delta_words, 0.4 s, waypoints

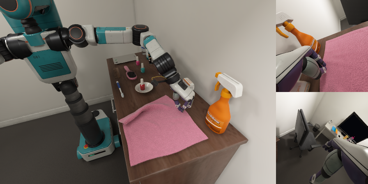R -377 125 186, 0 100 0, 26 0 -97, 93, tips 15 -10 122, 21 103 119, 4 105 123, -13 105 119, -28 102 98. L 154 427 417, 0 100 0, -77 0 64, 0, tips 15 -40 121, 21 -52 120, 4 -49 122, -13 -52 120, -28 -54 107. Camera 459, -6 60 80, 99 11 0

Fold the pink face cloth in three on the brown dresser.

R tipaway 0 L up 30 away 5 cw 9 open 31t500517501i500481503m500480500r500483500l500481501
